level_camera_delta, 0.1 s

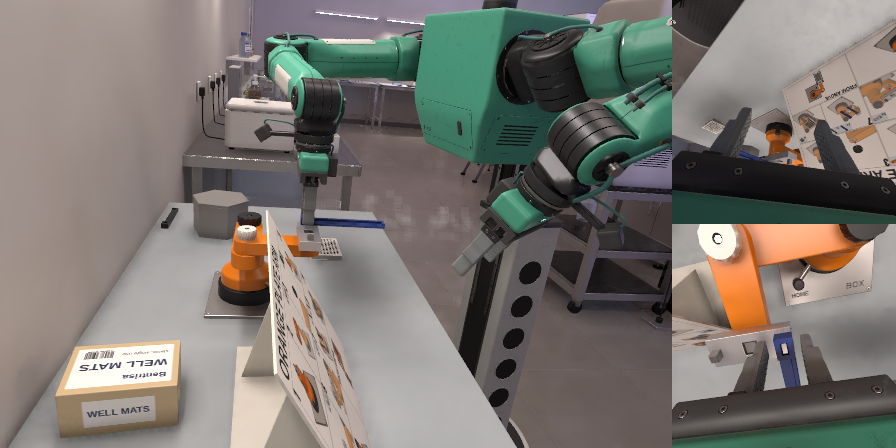R -27 286 845, -1 100 0, -12 0 99, 36. L 221 249 609, -35 87 35, -70 1 -71, 70. Base. Camera 515, 3 34 94, 100 -9 0

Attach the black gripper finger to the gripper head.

R500479501 L500500500500500500499 B500500500
